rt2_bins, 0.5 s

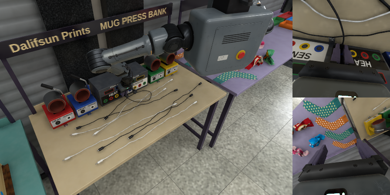R 539 -375 1342, 0 0 -100, 0 100 0, 94. L 339 436 853, 32 12 -94, -34 94 0, 13. Base. Camera -694 587 1730, 71 -22 -66, -30 -95 0

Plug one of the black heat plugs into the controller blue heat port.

0 128 128 128 128 128 128 0 131 129 129 128 128 128 254 128 128 128
